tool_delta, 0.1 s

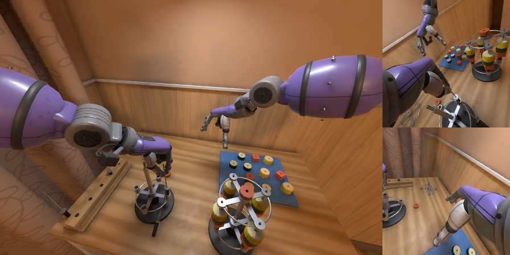R 81 310 394, -22 97 -14, -53 0 85, 96, tips 15 -12 123, 24 104 125, 6 106 125, -10 40 66. L -80 338 262, 13 99 -9, -77 4 -64, 0, tips 15 -40 124, 16 -54 125, 6 -45 63, -10 -43 55. Base. Camera 533, 0 57 82, 100 0 0

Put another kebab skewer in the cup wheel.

Rt500500500i499502499m500500500r500500500 L499500504500500500500t502488496i502512495m500500500r500500500 B500500500
